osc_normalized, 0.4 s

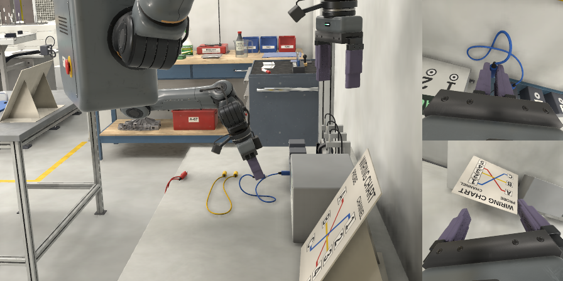R 389 -367 453, 0 0 -100, 0 100 0, 94. L 482 194 71, 35 -13 -93, 33 94 0, 13. Base. Camera -266 -1352 643, 35 90 -26, 93 -37 -3

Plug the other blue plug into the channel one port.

[0.000, 0.000, 0.000, 0.000, 0.000, 0.000, -1.00, -0.052, -0.356, -0.054, 0.004, -0.002, -0.206, 0.99, 0.000, 0.000, 0.000]
